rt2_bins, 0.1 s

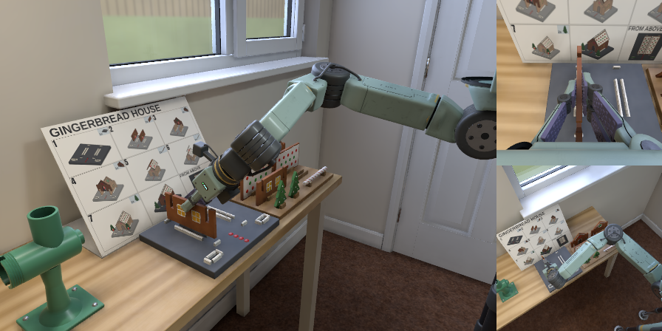R 692 456 96, 71 5 -71, 7 -100 1, 8. Base. Camera 154 910 475, 59 -72 -38, -77 -63 0

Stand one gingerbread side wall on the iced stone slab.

0 128 128 124 128 128 128 239 128 128 128
